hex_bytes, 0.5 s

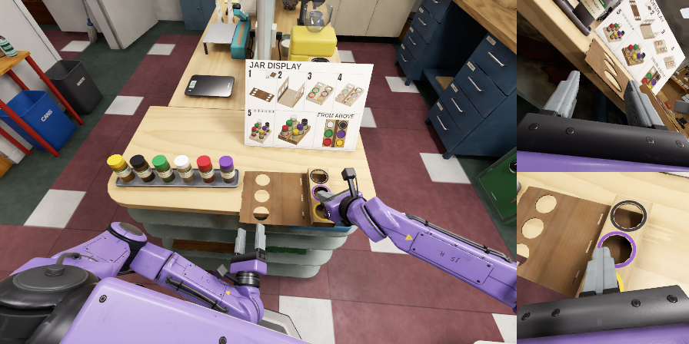R 190 589 341, -27 69 67, 91 -5 42, 0. L -22 658 261, 5 0 100, 79 -61 -4, 62. Base. Camera 660, 0 81 59, 100 0 0

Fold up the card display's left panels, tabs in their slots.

7FD7FF80980A7E2801FF1800800800800800800569800800800
